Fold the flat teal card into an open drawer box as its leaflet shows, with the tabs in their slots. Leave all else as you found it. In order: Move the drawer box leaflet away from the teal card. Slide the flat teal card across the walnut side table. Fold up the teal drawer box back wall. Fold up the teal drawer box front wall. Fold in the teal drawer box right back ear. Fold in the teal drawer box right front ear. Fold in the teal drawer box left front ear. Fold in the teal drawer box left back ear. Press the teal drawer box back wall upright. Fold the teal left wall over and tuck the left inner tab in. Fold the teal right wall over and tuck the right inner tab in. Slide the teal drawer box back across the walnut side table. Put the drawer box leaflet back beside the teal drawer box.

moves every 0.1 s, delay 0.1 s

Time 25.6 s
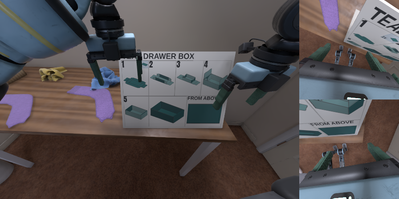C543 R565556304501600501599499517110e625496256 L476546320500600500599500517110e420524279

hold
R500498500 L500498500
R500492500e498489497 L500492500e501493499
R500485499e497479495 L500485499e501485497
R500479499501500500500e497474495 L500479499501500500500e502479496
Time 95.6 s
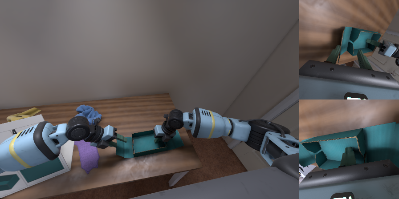C543 R509645316461592493590540518000e602584294 L464628305558581511579441515047e374576251

L523491506502500488500e505507503
L526494506501500493500
L527498506
L526503506500500499488
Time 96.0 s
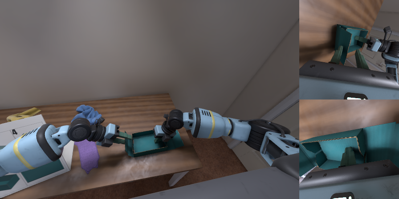C543 R509645316461592493590539518000e602584294 L474624307571569513567427513040e376579251

L522510505
L516515504500500500486
L507514502
L500511501500500500486
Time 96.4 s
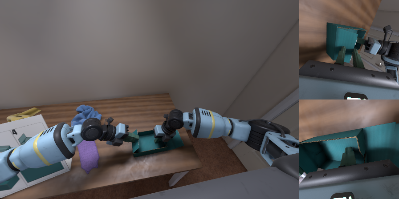C543 R509645316461592493590539518000e602584294 L483627309572568513567427513014e382583257

L496510500
L496508500
hold
hold
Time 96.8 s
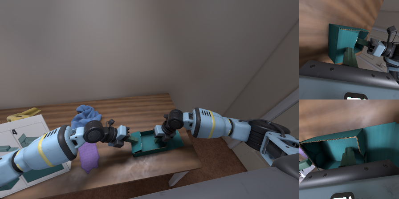C543 R509645316461592493590540518000e602584294 L483630309572568514567427512000e382584256

hold
L480502498
L462503494e477490477
L455508493500500498500e475490471
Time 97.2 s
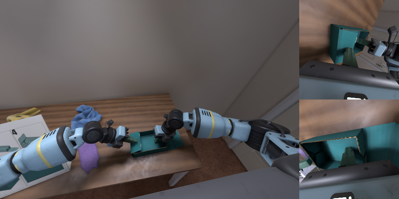C543 R508645316461592493590540518000e602584294 L479631308572568513567427513000e380584254

L459513494500500496514
L471518497500499496510
L486519499501500497524
L502516502
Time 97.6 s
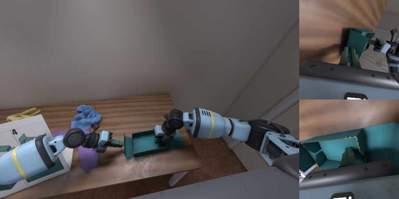C543 R509645316461592493590539518000e602584294 L463636305575565514564424513013e372582242

L513510504500500500518
L518503504
L519497504499500501505
L520493505499500501500
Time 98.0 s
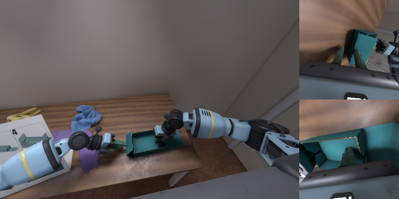C543 R509645316461592493590539518000e602585294 L467639306576564515563423512032e374585244

L522490505499500501505
L521489505499500504500
L519491505499500508500
L514497503497500513500e512489526
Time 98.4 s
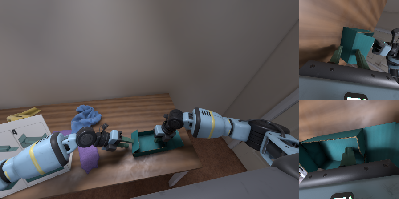C543 R509645316461592493590540518000e602585294 L475635307574566514565425513042e378585250

L508502502496500516500e514487527
L503504502497500518500
L502504501497500518503
L501505501496500518503
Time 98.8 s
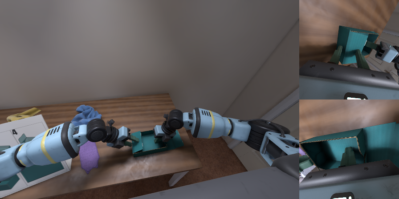C543 R509645316461592493590540518000e602585294 L480635308557581511580442515042e384580261

L501506502496500519491
L500507502496500519500
L499507501496500518493
L498509501497500517500
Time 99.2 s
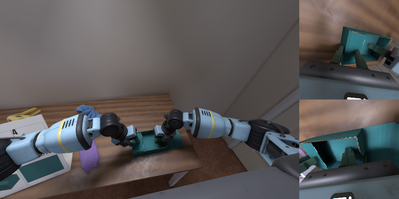C543 R509646316461592493590540518000e602585294 L480637308533594506593467518036e393577271

L499511501497501516489
L497511500497501514500
L499511500498500510490
L498510500498500505500e508499505
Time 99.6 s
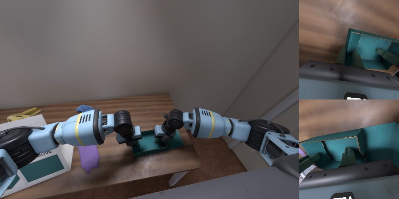C543 R509646316461592493590539518000e602585294 L478639308508600502598492519020e403574279

L499509500499501501493
L498508500499501499493
L499507500499500499494
L500506500499500500494
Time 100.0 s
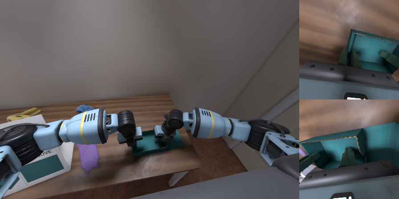C543 R509645316461592493590540518000e602585294 L477640308503600501598497519012e405573280

L500505500499500500494
hold
hold
L500499500
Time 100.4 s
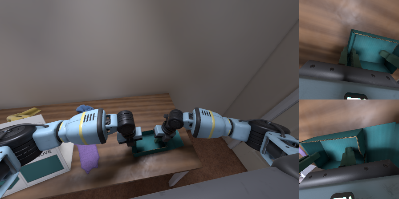C543 R509645316461592493590540518000e602585294 L477640308503600501598497519011e405573280

L500495500
L500494500
L500496501500501500495
L501498501
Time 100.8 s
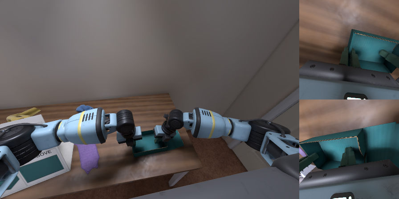C543 R509645316461592493590539518000e602584294 L477639308503600501598497519006e404572280

hold
hold
hold
L501501501499500503500
L500503501498500506500
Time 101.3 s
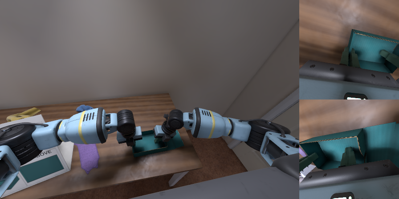C543 R509645316461592493590540518000e602584294 L477639307502600500598498519006e405572280

L500507501499500505500
L500510501499501501490
L500512501
L500515501
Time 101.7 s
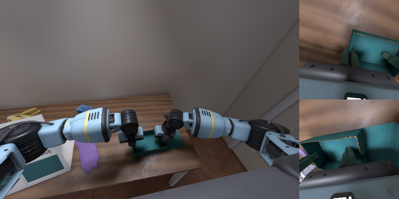C543 R509645316461592493590539518000e602585294 L476640308496600499598504519006e408572282

L500515501499500501500
L500514501499500501514
L500508501500500499512
L500498501501500496510
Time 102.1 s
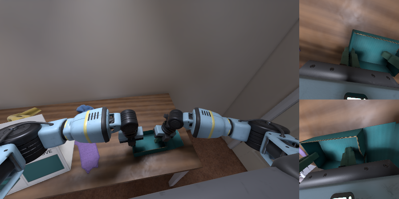C543 R509645316461592493590539518000e602585294 L477640308497600499598503519009e408572282

L500478501502500491500
L500473500502500488480e477489492
L500481501502500487500
R501512498 L501493502502500487500
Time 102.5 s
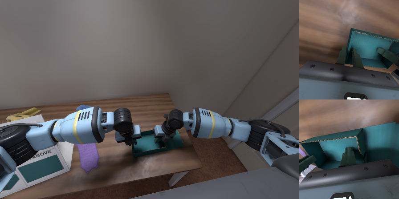C543 R509645316461592493590540518000e602584294 L477634307508600502598491519015e401571279

R502501498 L501503501501500492500
R503489499500501497500 L500507501
R503477499500501497500 L501510500
R504470500500501498500 L500512499
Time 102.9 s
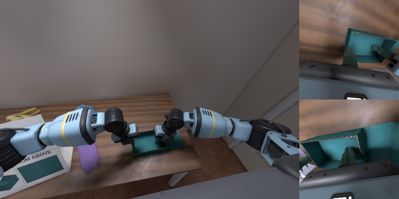C543 R509643315463593493591538517000e602583293 L477633307520598504596479519000e396572274

R512467501500500497500 L499511499
R521466504501500495523 L499509499499500500500
R531477507501500493500e518478498 L500499499499500498500
R538492507501500492537 L503490500500500496500
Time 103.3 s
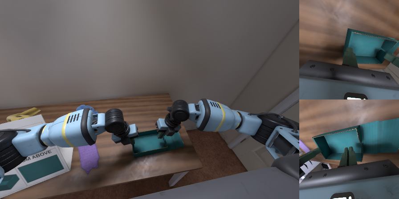C543 R515629316468594495593533517010e606576295 L477634308521598504596479519000e396573274

R541502507501500491500 L517495503502500490500
R540510506501500491528 L529511505503500486500
R537519507501500490500 L527530504502500489500
R532527506501500490500 L519538504501500494500e513522498
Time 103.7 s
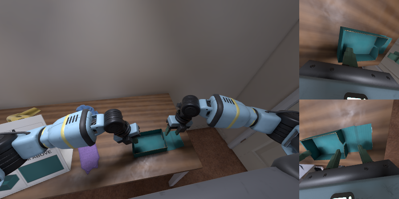C543 R531628319480598497596521517061e614571292 L484634309534594506592466518000e396576273

R524534504502500491500 L510537502
R517536502502499491500 L502530501
R508523501501499494500 L500517500
hold
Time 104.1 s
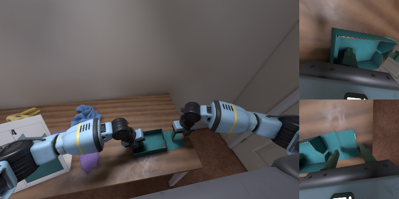C543 R542641321493600499598507518065e615574290 L489647310539592507590460517000e400584272

R501502501
hold
hold
hold
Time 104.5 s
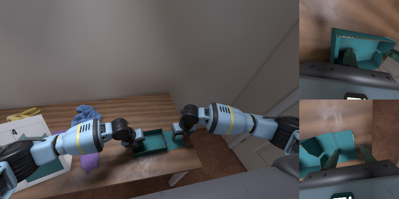C543 R543643321495600499598505518065e615575290 L489647310540592508590460517000e400584272

R499507502e498499502
R499513502500499500500
R499511502
hold
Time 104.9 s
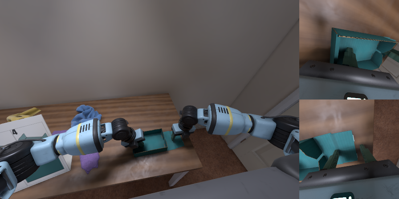C543 R543646322496600499598505519065e614575290 L489647310540592508590460517000e400584272

L499514499
hold
R498505501499499502500
R494504500499495502500
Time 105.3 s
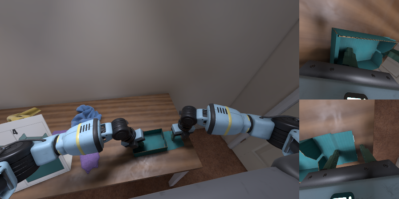C543 R543646322497600500598503519065e614575291 L489647311540591508590460517000e400584272

R489502498499492502500
R486502498500493503500
R488502499
hold
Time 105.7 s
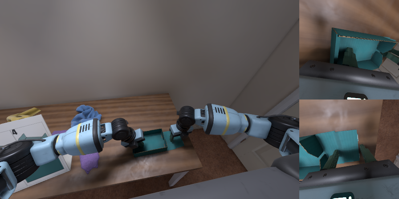C543 R540646321497600499597503526066e612576292 L489647310540592508590460517000e400584272

hold
R495500500506499506500
R495499500512500508500
R495499502512505508500
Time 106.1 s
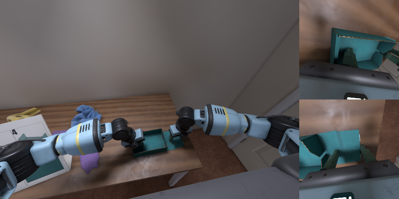C543 R540646321495600503596504526066e613576291 L489647310540592508590460517000e400584272

R494499503508511507500
R495496502502509509500
R496493501497503512500
R495489500495499512500
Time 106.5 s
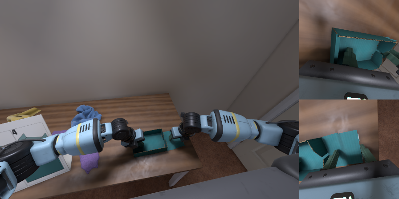C543 R539644321487598517598510516066e618576286 L489647310540592508590460517000e400584272

R495487500493497510500
R495485499492496509500
R495484500491496509500
R494483500490496509500
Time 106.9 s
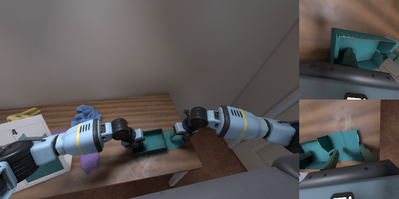C543 R538639321473596507595525518066e622573284 L489647310540592508590460517000e400584272

R494482501489496510500
R493482501492497513500
R492483500495499517495e509495492
R491485499496500518500
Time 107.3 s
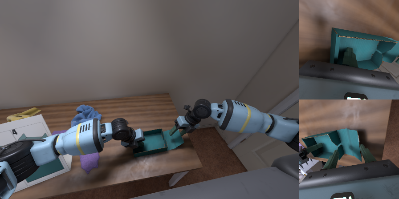C543 R536631320459591492589542518065e623571283 L489647310540591508590460517000e400584272

R490487500496501517482
R487488499497501516500
R482489498497500516493
R477491497498500512500
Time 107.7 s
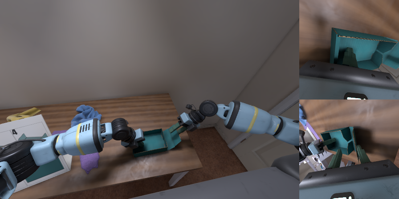C543 R531625319437577487575564515047e626571280 L489647310540592508590460517000e400584272

R473494496498500507500
R472499495
R474503496500500501488
R478510497
